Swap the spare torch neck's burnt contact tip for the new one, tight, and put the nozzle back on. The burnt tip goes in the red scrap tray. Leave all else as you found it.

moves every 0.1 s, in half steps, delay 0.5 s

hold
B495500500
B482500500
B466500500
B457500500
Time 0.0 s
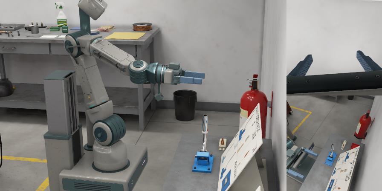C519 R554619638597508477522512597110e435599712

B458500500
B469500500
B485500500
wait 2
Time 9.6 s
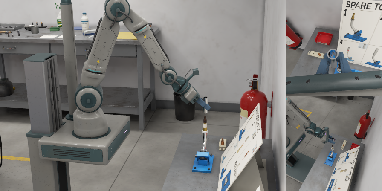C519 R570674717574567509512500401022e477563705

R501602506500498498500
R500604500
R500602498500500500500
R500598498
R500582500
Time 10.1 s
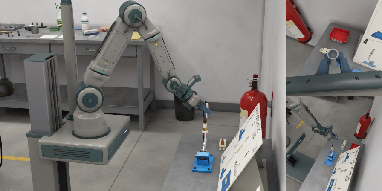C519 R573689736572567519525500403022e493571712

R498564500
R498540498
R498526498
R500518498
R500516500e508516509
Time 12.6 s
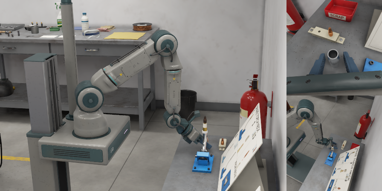C519 R573727737572566519526500403044e522601719

R491404473487500533496
R491410471487498535500
R491420467489500534497
R492438461490500536500
R490456461490498536497
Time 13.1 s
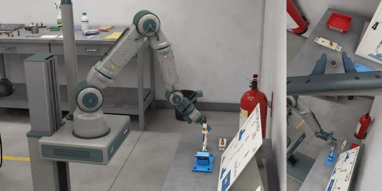C519 R572700734563576516526499403037e497574713

R491472457490498536500
R491484455492500536500
R489494455492500536500
R489502457493498534497
R490506465494498525500
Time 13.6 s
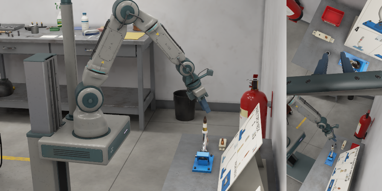C519 R570681726539592509527498404030e484566709

R494506475497500517500
R496502487497500509500
hold
R500500500
hold
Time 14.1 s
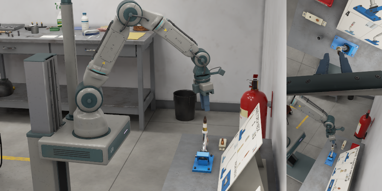C519 R567677715508600502529499404024e489569707

hold
hold
R500520500
R502538500500500500497
R502546500
R500542500
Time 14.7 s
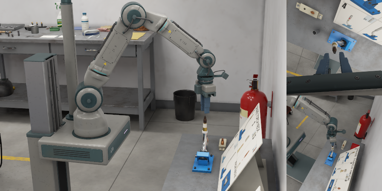C519 R566678712500600500529500404024e492570706

R500534500
R500528498
R500516500
hold
hold
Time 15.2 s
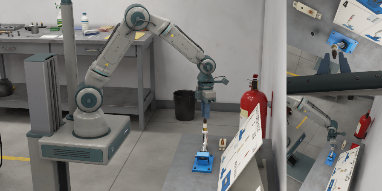C519 R566685712500600500529500404021e496572707

R500500498500500500479
hold
R500500500
hold
hold
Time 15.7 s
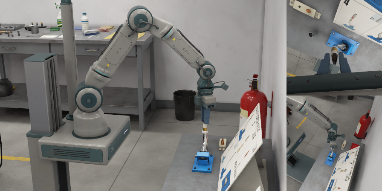C519 R566690712500600500529500404021e499574707

hold
R500500500500454500500
R500498500500410500500
R500498500500392500500
R500498500500392500500
R500498498500392500500
R502498498500392500500
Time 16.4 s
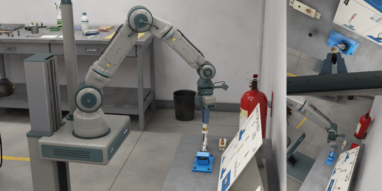C519 R566690711500600500532500405011e499574707

R502498498500392498500
R502498498500392498500
R502498498500392500500
R504498497500392498500
R504498497500390498500
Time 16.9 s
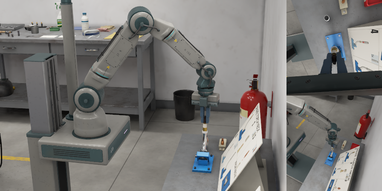C519 R566690712500600500597500474011e499575699

R504498497500398498510
R504498499500436498508
R502498500
R500500502500496500500
R500500500500508500500
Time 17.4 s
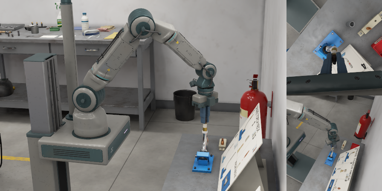C519 R565690712499600500567500575011e501577688

R500500498500546500500
R500500500500586500500
R498500502500604500500
R500500500500608500500
R500500500500610500500
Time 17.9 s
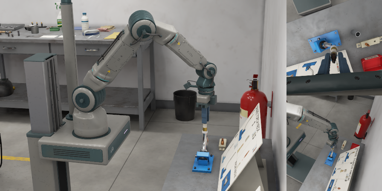C519 R566690712500600500543500590019e501578685

R500500500500610500500
R500500500500610500500
R500500500500610500500
R498500500500608500500
R498500500500608500500
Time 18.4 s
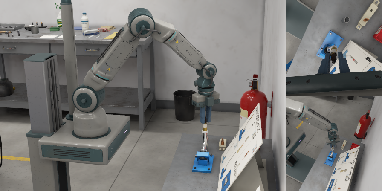C519 R566690711500600500595500531019e500576692

R500500500500610500500
R500500500502610500500
R500500500502608500500
R500500500500608502500
R500500500500610502500
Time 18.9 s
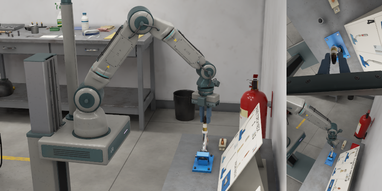C519 R566690712500600500577500436019e499575700

R500500500500610500500e498502539
R500500500500608500500
R500500500500608500500
R500500500500610500500
R498500500500610500500
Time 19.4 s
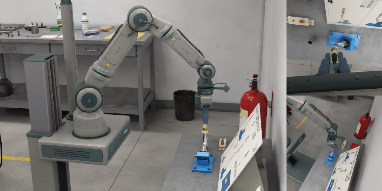C519 R566690712500600500487500401019e498574708

R498500500500608500500
R500500500500608500500
R500500500500610500500
R500500500500610500500
R500502500500608500500
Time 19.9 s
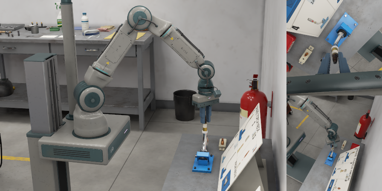C519 R566690711500600500409500459019e498575718

R500502500500600500500
R500500500502564500500
R500500500500524500500
R500500498500504500500
R500500500500500500481
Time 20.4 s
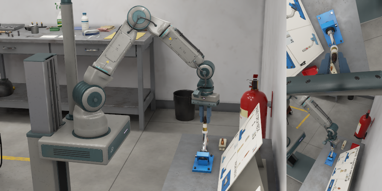C519 R566690712500600500416500555019e497577727

hold
hold
hold
hold
hold
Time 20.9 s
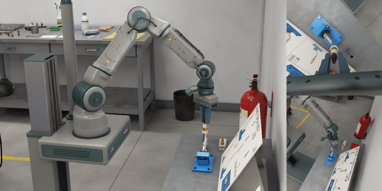C519 R566690712500600500444500583019e497579731

R500498500500454500500
R500498500500410500500
R500498500500392500500
R500498498500392500500
R502498498500392500500
R502498498500390500500
R502498498500390498500
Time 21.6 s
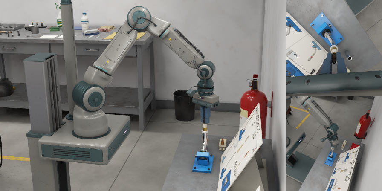C519 R566690712500600500427500568011e498579730

R504498497500390498500
R504498499500392498500
R504498499500392498500
R504498499500390498500
R506498499500390498500e500498476
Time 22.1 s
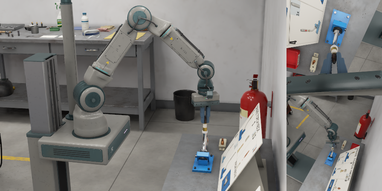C519 R566690712499600500403500475011e498576720

R506498499500390498500
R506496501500390498500
R506496501502392498500
R506496501502392498500
R506496501502390498500
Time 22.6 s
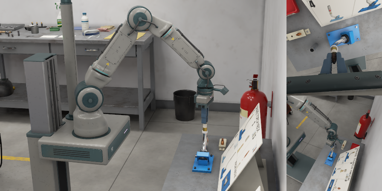C519 R565690711499600500470500405011e498574711

R506496501502390498500
R505496503502390498500
R505496503502392498500
R505496503502392500500
R503496504502390500500
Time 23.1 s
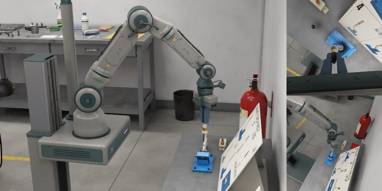C519 R565690711499600500564500423011e499574704

R503496504502390498500
R503496504502390500500
R500496502500390500500
R500496502502398500510
R500496502502436500508
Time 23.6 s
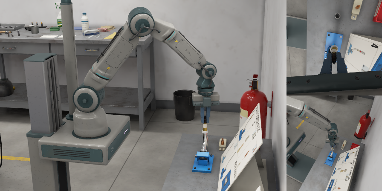C519 R566690711499600499599501513011e500575695

hold
R500500500500496500500
R500500500500508500500
R500500500500546500500
R498500500500586500500
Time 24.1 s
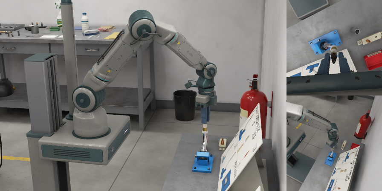C519 R566689711500600500547500589021e501577686

R498500502500606500500
R500500500500608500500
R500500500500608500500
R500500500500610500500
R500500500502610502500
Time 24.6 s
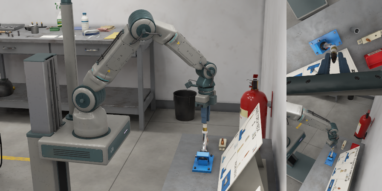C519 R566689712500600500561500579019e501577686

R500500500502610500500
R500500500500608500500
R498500500500608502500e496498539
R500500500500610502500
R500500500500610500500
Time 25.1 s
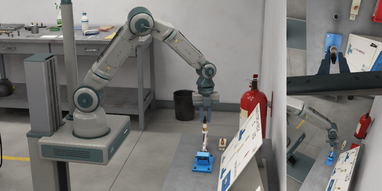C519 R566689712500600500600500490019e499575695

R500500500500608500500
R500500500500608500500
R500500500500610502500
R500500500500610502500
R500500500500608500500
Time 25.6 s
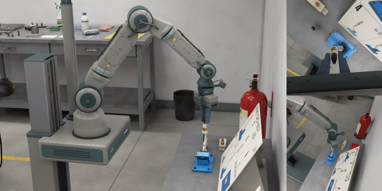C519 R566689712500600500545500411019e499574704

R500500500500608500500
R498500500500610500500
R500500500500610500500
R500500500500608500500
R500500500500608500500
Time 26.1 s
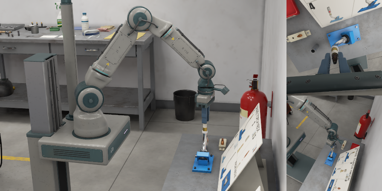C519 R566689712500600500449500414019e498575712

R500502500500610500500
R500502500500610500500
R500500500500608502500
R500500500500602502500
R500500500500564500500
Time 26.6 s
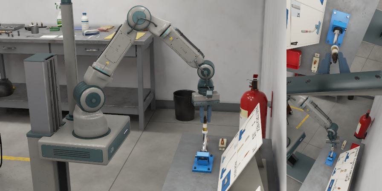C519 R566689711500600500400500497019e497576721

R500500500500524498500
hold
R500500498500500500481
R498500500
hold
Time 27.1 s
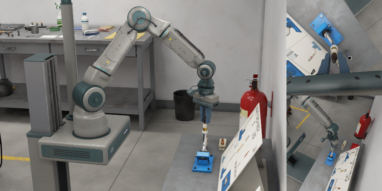C519 R566689712500600500440500580019e498579730

hold
hold
hold
R500500500500454500500
R500500500500410500500
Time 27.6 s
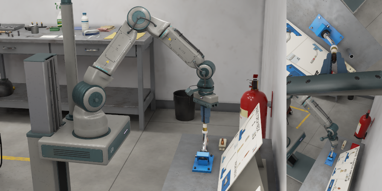C519 R566689711500600500444500583011e497579731

R500500500500392500500
R500500498500392500500
R500498498500390500500
R502498498500390500500e502492473
R502498498500392498500
R504498497500392498500
R504498497500390498500
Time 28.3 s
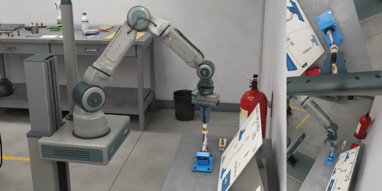C519 R566689712500600500410500544011e497577726

R504498499500390498500
R504498499500390498500
R506498499500392498500
R506498499500392498500
R506498501500390498500
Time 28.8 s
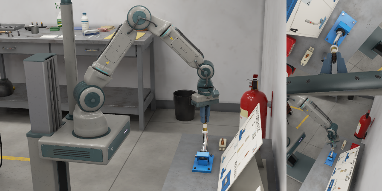C519 R566689712500600500415500447011e498575717

R506498501502390498500
R506498501502390498500
R506498501500390498500
R506498501500392498500
R505498503502392498500
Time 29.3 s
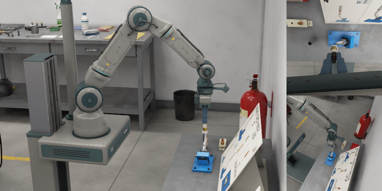C519 R565689711499600500499500400011e498574709

R505498503502390498500
R505498503502390500500
R503496504502390500500
R503496504502392498500
R503496504502392498500
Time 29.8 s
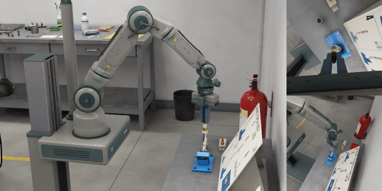C519 R565689711499600499584500446011e499574700

R500496502500390500500
R500496502500398500510
R500496502502436500508
R500498500502476500500
R500502500
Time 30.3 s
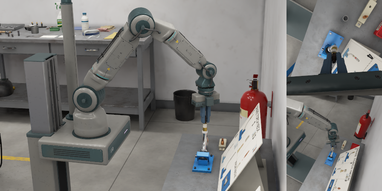C519 R566689711500600500591500542011e500576691

R500502500500508500500
R498500500500546500500
R498500500500586500500
R500500502500604500500e495490541
R500500500500608500500
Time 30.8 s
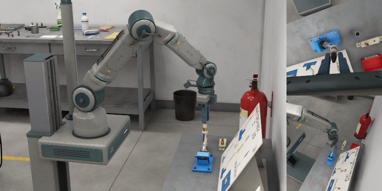C519 R566689711500600500543500590019e501577685

R500498500500610500500
R500500498500610502500
R500500500500610502500
R500500500500610500500
R500500500500608500500
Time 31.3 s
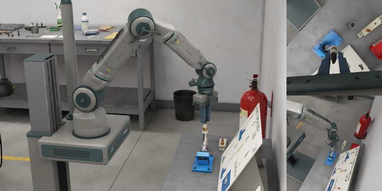C519 R566689712500600500582500558019e500576690

R500500500500608500500
R500500500500610500500
R498500500500610500500
R498500500500608500500
R500500500500608500500
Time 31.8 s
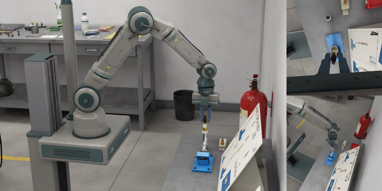C519 R566689711500600500592500461019e499575699

R500500500500610502500
R500500500500610502500
R500500500500608500500
R500500500500608500500
R500500500500610500500
